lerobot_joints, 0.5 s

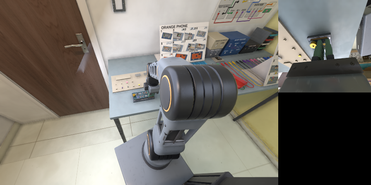R joints 24 -4 132 0 52 81, 337 -123 37, 1 0 -100, -96 26 -1, 9. Torso joints 372. Base. Head -27 51. Camera 8 131 545, 56 -29 -77, -46 -89 0
{"j1.pos": 24.1, "j2.pos": -4.3, "j3.pos": 131.7, "j4.pos": 0.1, "j5.pos": 52.3, "j6.pos": 81.1, "grip.pos": 9, "t1.pos": 372.0, "forward.pos": 0.0, "left.pos": 0.0, "turn_left.pos": 0.0, "pan.pos": -27.4, "tilt.pos": 50.5}

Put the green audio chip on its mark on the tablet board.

{"j1.pos": 24.1, "j2.pos": -4.5, "j3.pos": 131.6, "j4.pos": 0.1, "j5.pos": 52.7, "j6.pos": 81.1, "grip.pos": 9, "t1.pos": 372.0, "forward.pos": 0.0, "left.pos": 0.0, "turn_left.pos": 0.0, "pan.pos": -27.3, "tilt.pos": 50.4}
